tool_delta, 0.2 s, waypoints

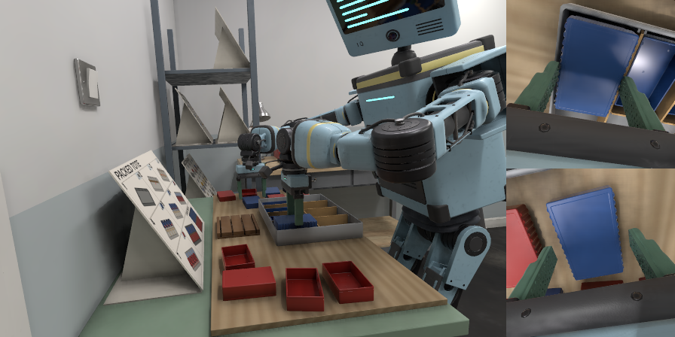R -18 291 1134, 0 100 0, -98 0 -18, 83. L 102 266 783, -1 100 0, -13 0 99, 69. Base. Camera 344, -1 16 99, 100 5 0

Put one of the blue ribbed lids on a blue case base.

R500500500500500500500 L500500502500500500492
